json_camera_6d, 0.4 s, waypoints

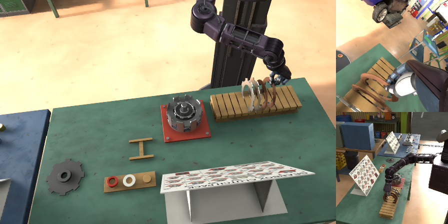R 428 -120 977, -9 59 80, 99 -3 14, 0, tips 13 34 104, 20 44 105, 6 44 105, -8 34 51, -18 33 46. Base. Camera 912, -6 -58 -81
{"arm": {"position": [0.428, -0.120, 0.977], "rotation": [-0.109, -0.808, 0.579, 0.990, -0.035, 0.138], "gripper": 0.000, "thumb": [0.013, 0.034, 0.104], "index": [0.020, 0.044, 0.105], "middle": [0.006, 0.044, 0.105], "ring": [-0.008, 0.034, 0.051], "little": [-0.018, 0.033, 0.046]}, "base": [0.000, 0.000, 0.000]}

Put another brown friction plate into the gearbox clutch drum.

{"arm": {"position": [0.423, -0.176, 0.900], "rotation": [-0.110, -0.807, 0.580, 0.990, -0.034, 0.139], "gripper": 0.000, "thumb": [0.015, 0.053, 0.096], "index": [0.017, 0.037, 0.102], "middle": [0.004, 0.035, 0.100], "ring": [-0.008, 0.035, 0.048], "little": [-0.018, 0.034, 0.044]}, "base": [0.000, 0.000, 0.000]}
